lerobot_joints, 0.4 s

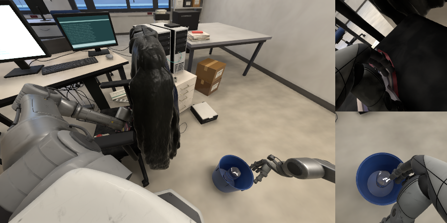R joints 63 62 -99 84 -90 35 -133, 540 -272 477, -44 27 -86, 88 -7 -47, 91, tips 10 -3 134, 25 105 136, 7 105 136, -11 105 132. L joints 16 84 -70 108 10 -55 116, 453 591 485, -5 10 -99, -73 -68 -3, 62, tips 12 -12 134, 25 -90 135, 7 -91 135, -11 -92 131. Torso joints 477. Camera 122 43 1177, 59 37 -72, 53 -85 0
{"right_j1.pos": 62.9, "right_j2.pos": 61.7, "right_j3.pos": -99.3, "right_j4.pos": 84.2, "right_j5.pos": -90.3, "right_j6.pos": 34.8, "right_j7.pos": -132.9, "right_grip.pos": 88, "right_thumb_x.pos": 9.9, "right_thumb_y.pos": -2.5, "right_thumb_z.pos": 134.0, "right_index_x.pos": 24.9, "right_index_y.pos": 104.8, "right_index_z.pos": 135.6, "right_middle_x.pos": 6.7, "right_middle_y.pos": 104.6, "right_middle_z.pos": 135.6, "right_ring_x.pos": -11.3, "right_ring_y.pos": 105.0, "right_ring_z.pos": 131.5, "left_j1.pos": 16.4, "left_j2.pos": 84.3, "left_j3.pos": -69.7, "left_j4.pos": 107.8, "left_j5.pos": 10.2, "left_j6.pos": -55.2, "left_j7.pos": 115.8, "left_grip.pos": 60, "left_thumb_x.pos": 12.3, "left_thumb_y.pos": -12.5, "left_thumb_z.pos": 134.2, "left_index_x.pos": 25.0, "left_index_y.pos": -90.3, "left_index_z.pos": 135.3, "left_middle_x.pos": 6.9, "left_middle_y.pos": -90.5, "left_middle_z.pos": 135.4, "left_ring_x.pos": -11.2, "left_ring_y.pos": -91.5, "left_ring_z.pos": 131.5, "t1.pos": 477.3}

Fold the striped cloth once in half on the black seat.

{"right_j1.pos": 62.9, "right_j2.pos": 61.7, "right_j3.pos": -99.3, "right_j4.pos": 84.2, "right_j5.pos": -90.3, "right_j6.pos": 34.9, "right_j7.pos": -132.8, "right_grip.pos": 88, "right_thumb_x.pos": 9.5, "right_thumb_y.pos": -2.5, "right_thumb_z.pos": 134.0, "right_index_x.pos": 25.3, "right_index_y.pos": 105.0, "right_index_z.pos": 135.6, "right_middle_x.pos": 6.7, "right_middle_y.pos": 104.5, "right_middle_z.pos": 135.6, "right_ring_x.pos": -11.3, "right_ring_y.pos": 104.7, "right_ring_z.pos": 131.4, "left_j1.pos": 15.3, "left_j2.pos": 84.3, "left_j3.pos": -69.8, "left_j4.pos": 108.3, "left_j5.pos": 8.3, "left_j6.pos": -55.0, "left_j7.pos": 116.6, "left_grip.pos": 79, "left_thumb_x.pos": 9.7, "left_thumb_y.pos": 3.7, "left_thumb_z.pos": 132.8, "left_index_x.pos": 25.0, "left_index_y.pos": -96.2, "left_index_z.pos": 135.3, "left_middle_x.pos": 6.7, "left_middle_y.pos": -96.2, "left_middle_z.pos": 135.4, "left_ring_x.pos": -11.2, "left_ring_y.pos": -97.2, "left_ring_z.pos": 131.3, "t1.pos": 477.1}
